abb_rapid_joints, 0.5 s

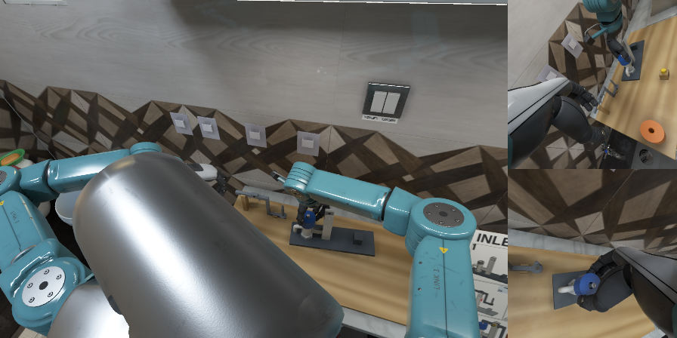R joints 85 13 -98 87 63 -88 116, 483 -37 110, -22 18 -96, 75 -59 -29, 40, tips 15 20 124, 23 75 125, 7 74 125. L joints 94 72 -92 132 69 -56 32, 408 220 223, 0 0 -100, -83 56 0, 46, tips 15 -16 125, 24 -78 126, 7 -77 125. Torso joints 389. Base. Camera 7 -111 848, 62 29 -73, 33 -94 -9
T_ROB_R: MoveAbsJ [85.1,12.8,-97.6,86.6,63.1,-88.3,115.5], vmax, fine, tool0;
T_ROB_R: g_MoveTo 39.9;
T_ROB_R: Set_thumb [14.8,19.7,124.3];
T_ROB_R: Set_index [23.5,74.7,125.1];
T_ROB_R: Set_middle [6.5,74.4,125.0];
T_ROB_L: MoveAbsJ [93.8,71.6,-92.2,132.0,69.5,-55.8,32.2], vmax, fine, tool0;
T_ROB_L: g_MoveTo 46.1;
T_ROB_L: Set_thumb [15.4,-16.3,124.6];
T_ROB_L: Set_index [23.9,-77.5,125.8];
T_ROB_L: Set_middle [6.9,-77.2,125.2];
Set_torso [389.1];
Set_base [0.0,0.0,0.0];

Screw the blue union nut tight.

T_ROB_R: MoveAbsJ [85.3,13.3,-98.0,86.7,62.8,-86.2,109.1], vmax, fine, tool0;
T_ROB_R: g_MoveTo 42.5;
T_ROB_R: Set_thumb [15.2,18.6,124.4];
T_ROB_R: Set_index [23.6,75.9,125.2];
T_ROB_R: Set_middle [6.6,76.5,125.0];
T_ROB_L: MoveAbsJ [93.8,71.7,-92.3,131.9,69.5,-55.8,32.2], vmax, fine, tool0;
T_ROB_L: Set_thumb [15.5,-16.3,124.6];
T_ROB_L: Set_middle [6.8,-76.5,125.1];
Set_base [-0.1,0.0,0.0];
